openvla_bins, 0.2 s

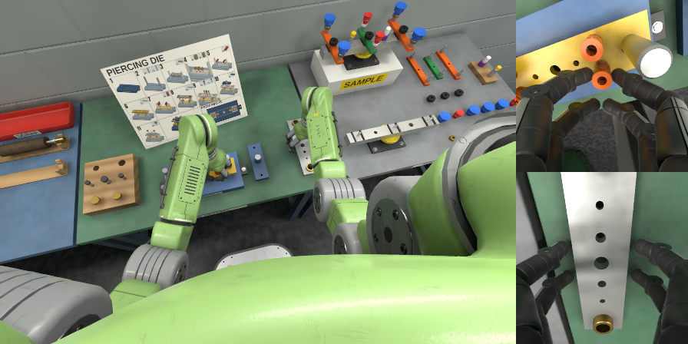R 170 -105 929, 0 39 92, -98 20 -9, 65, tips 19 -41 147, 18 41 147, -18 41 147, -18 -41 147. L -139 4 793, 0 38 92, 99 10 -4, 18, tips 18 17 147, 18 -17 147, -18 -9 145, -18 9 145. Base. Head -13 67. Camera 833, 0 -39 -92

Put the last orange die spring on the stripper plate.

128 129 130 128 128 128 81 128 134 128 128 122 128 128 122 128 128 134 128 128 128 128 128 128 128 43 128 130 128 128 126 128 128 127 128 128 129 128 128 128 128 128 128
